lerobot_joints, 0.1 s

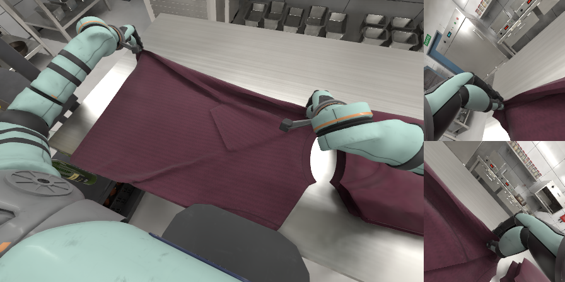R joints 72 47 -65 127 60 -116 126, 506 -81 55, 24 0 -97, 97 0 24, 0, tips 13 37 102, 17 49 105, 5 48 105. L joints 28 68 -5 88 54 -56 50, 615 526 60, 32 10 -94, -90 -28 -34, 0, tips 12 -33 106, 18 -43 106, 3 -39 106. Torso joints 179. Base. Head 22 52. Camera 170 30 454, 39 23 -89, 37 -93 -8
{"right_j1.pos": 71.6, "right_j2.pos": 47.4, "right_j3.pos": -64.9, "right_j4.pos": 127.2, "right_j5.pos": 60.5, "right_j6.pos": -115.5, "right_j7.pos": 125.8, "right_grip.pos": 0, "right_thumb_x.pos": 13.4, "right_thumb_y.pos": 37.4, "right_thumb_z.pos": 102.1, "right_index_x.pos": 16.9, "right_index_y.pos": 48.7, "right_index_z.pos": 104.9, "right_middle_x.pos": 5.1, "right_middle_y.pos": 48.2, "right_middle_z.pos": 104.7, "left_j1.pos": 27.6, "left_j2.pos": 68.2, "left_j3.pos": -5.4, "left_j4.pos": 88.3, "left_j5.pos": 54.4, "left_j6.pos": -56.4, "left_j7.pos": 50.3, "left_grip.pos": 0, "left_thumb_x.pos": 12.3, "left_thumb_y.pos": -33.3, "left_thumb_z.pos": 105.8, "left_index_x.pos": 18.1, "left_index_y.pos": -42.7, "left_index_z.pos": 105.7, "left_middle_x.pos": 3.1, "left_middle_y.pos": -39.4, "left_middle_z.pos": 106.0, "t1.pos": 178.7, "forward.pos": 0.0, "left.pos": 0.0, "turn_left.pos": 0.0, "pan.pos": 22.0, "tilt.pos": 52.1}

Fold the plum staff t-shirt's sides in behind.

{"right_j1.pos": 71.6, "right_j2.pos": 47.5, "right_j3.pos": -64.9, "right_j4.pos": 127.5, "right_j5.pos": 60.6, "right_j6.pos": -115.9, "right_j7.pos": 126.0, "right_grip.pos": 0, "right_thumb_x.pos": 17.3, "right_thumb_y.pos": 63.4, "right_thumb_z.pos": 86.4, "right_index_x.pos": 16.6, "right_index_y.pos": 26.8, "right_index_z.pos": 93.6, "right_middle_x.pos": 4.4, "right_middle_y.pos": 37.3, "right_middle_z.pos": 99.0, "left_j1.pos": 27.3, "left_j2.pos": 68.3, "left_j3.pos": -5.2, "left_j4.pos": 88.6, "left_j5.pos": 54.4, "left_j6.pos": -56.4, "left_j7.pos": 50.4, "left_grip.pos": 1, "left_thumb_x.pos": 17.9, "left_thumb_y.pos": -72.3, "left_thumb_z.pos": 83.0, "left_index_x.pos": 14.8, "left_index_y.pos": -16.9, "left_index_z.pos": 90.6, "left_middle_x.pos": 4.9, "left_middle_y.pos": -26.2, "left_middle_z.pos": 97.5, "t1.pos": 178.7, "forward.pos": 11.1, "left.pos": 0.0, "turn_left.pos": 0.0, "pan.pos": 22.0, "tilt.pos": 52.1}
